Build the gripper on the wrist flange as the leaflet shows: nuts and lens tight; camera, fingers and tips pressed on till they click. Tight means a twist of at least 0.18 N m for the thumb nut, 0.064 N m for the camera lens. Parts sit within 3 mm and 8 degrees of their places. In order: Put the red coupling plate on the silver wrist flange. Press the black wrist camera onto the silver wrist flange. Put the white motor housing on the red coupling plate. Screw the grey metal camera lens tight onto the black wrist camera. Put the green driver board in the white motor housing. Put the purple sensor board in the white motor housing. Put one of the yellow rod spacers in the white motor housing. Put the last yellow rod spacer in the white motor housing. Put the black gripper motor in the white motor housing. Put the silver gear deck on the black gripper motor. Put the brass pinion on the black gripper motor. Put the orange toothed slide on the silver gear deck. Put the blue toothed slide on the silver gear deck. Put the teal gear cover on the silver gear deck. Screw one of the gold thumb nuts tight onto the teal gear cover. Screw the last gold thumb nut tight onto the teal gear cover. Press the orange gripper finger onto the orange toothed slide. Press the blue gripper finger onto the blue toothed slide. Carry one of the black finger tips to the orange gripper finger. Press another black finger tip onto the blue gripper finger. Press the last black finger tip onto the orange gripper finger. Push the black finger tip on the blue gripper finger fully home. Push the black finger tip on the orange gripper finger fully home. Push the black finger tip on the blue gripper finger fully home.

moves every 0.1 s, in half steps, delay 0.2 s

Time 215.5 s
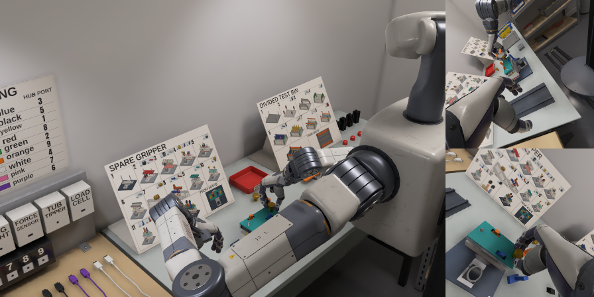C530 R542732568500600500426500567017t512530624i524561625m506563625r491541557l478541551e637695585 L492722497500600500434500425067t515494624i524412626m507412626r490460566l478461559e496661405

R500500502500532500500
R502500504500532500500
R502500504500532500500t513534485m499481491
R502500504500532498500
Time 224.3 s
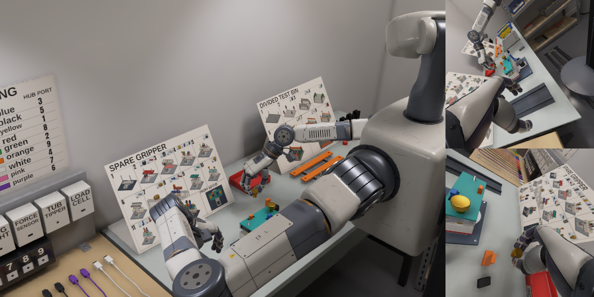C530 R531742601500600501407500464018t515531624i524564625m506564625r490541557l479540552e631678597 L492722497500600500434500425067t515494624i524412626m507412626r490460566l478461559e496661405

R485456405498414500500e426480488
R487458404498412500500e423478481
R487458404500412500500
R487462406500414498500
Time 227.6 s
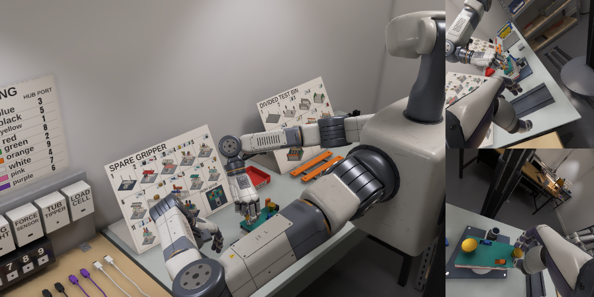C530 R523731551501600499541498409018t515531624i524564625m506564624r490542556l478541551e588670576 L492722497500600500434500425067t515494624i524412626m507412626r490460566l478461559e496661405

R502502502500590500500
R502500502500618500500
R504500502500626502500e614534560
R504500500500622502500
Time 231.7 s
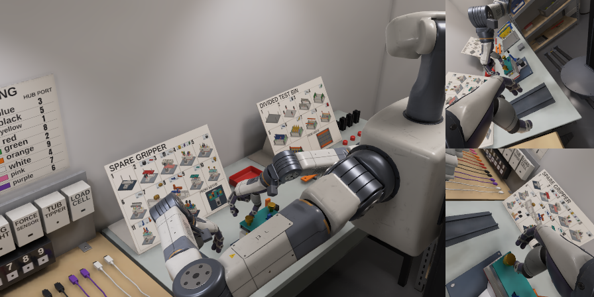C530 R520731554492600503404492526035t508523624i523573625m507573625r490540566l478539560e623693582 L492722498500600500434500425067t515494624i524412626m507412626r490460566l478461559e496661405

R481500475498468500500t506501500
R475500483500468500500t506505500
R472500493500468500500t504507499
R472500503500466500500t501510499
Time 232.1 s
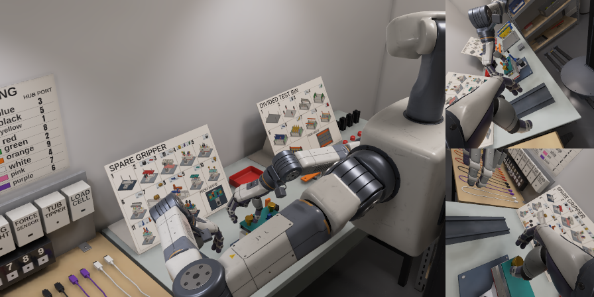C530 R519731548492600500400492504046t513512625i523573625m507573625r490540566l478539560e621690585 L492722497500600500434500425067t515494624i524412626m507412626r490460566l478461559e496661405

R479500515500466500500t498510499
R487502526500468500500t495509499
R501500530500468502500t492508499
R513500530500468500500t489502500
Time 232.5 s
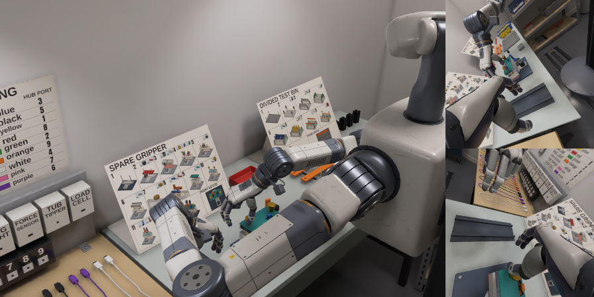C530 R514731546493600498402492482041t523517624i523573625m507573625r490540566l478539560e617685587 L492722497500600500434500425067t515494624i524412626m507412626r490460566l478461559e496661405

R527504519500466500500t491496501
R532506511500466498500t493491502
R534506497500466498500t496487502
R533506485500466498500t501485502
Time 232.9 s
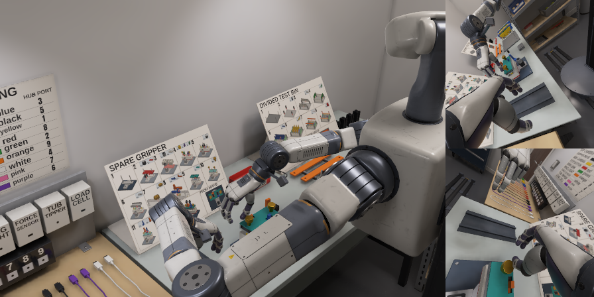C530 R515730550492600497408492462025t514533622i523573625m507573625r490540566l478539560e618680591 L492722497500600500434500425067t515494624i524412626m507412626r490460566l478461559e496661405

R527502473500466500500t504489501
R517502467498468500500t507493501
R505500466498468500500t507499501e478492495
R493500470500468500500t506503500
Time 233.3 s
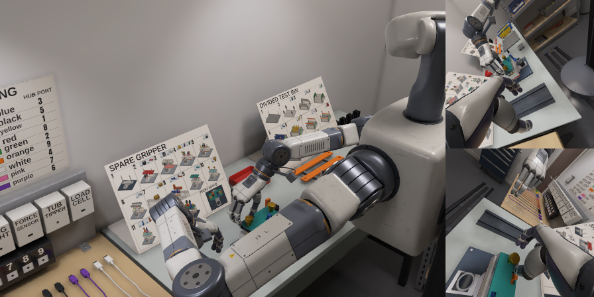C530 R521731548493600496419492442042t508516624i523573625m507573625r490540566l478539560e619678593 L492722498500600500434500425067t515494624i524412626m507412626r490460566l478461559e496661405

R485500477500466500500t504506500
R479500483500466500500t501508500
R474500497500466500500t498510500
R476500509500468500500t494511499
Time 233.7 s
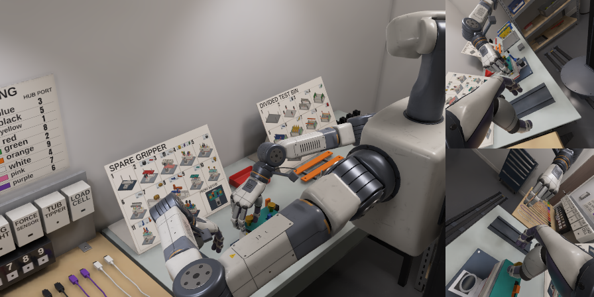C530 R521731542494600494433492427046t519512625i523573625m507573625r490540566l478539560e614677592 L492722497500600500434500425067t515494624i524412626m507412626r490460566l478461559e496661405

R481500523500468500500t492509499
R491500532500466500500t490503499
R507504534502466500500t488496500
R519506531502466500500t490491501
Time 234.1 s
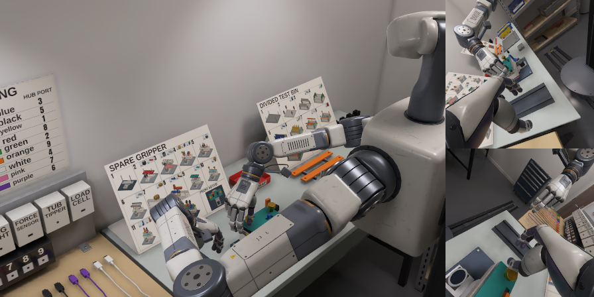C530 R518731542496600493450492414030t523527623i523573625m507573625r490540566l478539560e607677588 L492722497500600500434500425067t515494624i524412626m507412626r490460566l478461559e496661405

R529506523500466500500t493487502
R536504513500466498500t499485502
R536502501500468498500t503488502
R534502491500468498500t507492501
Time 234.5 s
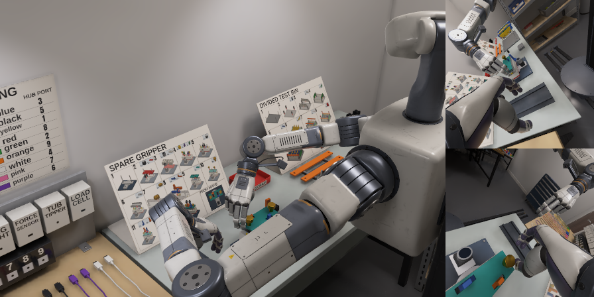C530 R520731546497600493470492405031t508527623i523573625m507573625r490540566l478539560e605676587 L492722497500600500434500425067t515494624i524412626m507412626r490460566l478461559e496661405

R527502479500468498500t508498501
R519502473500466498500t507503501e478492489
R507500472500466500500t506506500
R497500474500466500500t503510500
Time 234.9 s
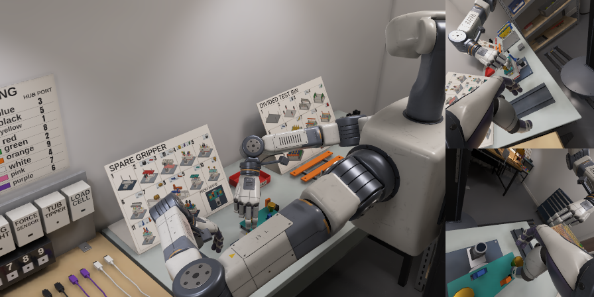C530 R526731545499600492491492401047t511511624i523573625m507573625r490540566l478539560e604676587 L492722498500600500434500425067t515494624i524412626m507412626r490460566l478461559e496661405

R485500479500468500500t499511499
R476498487500468500500t495512499
R472498501500466500500t492510499
R474498513500464500500t487505500
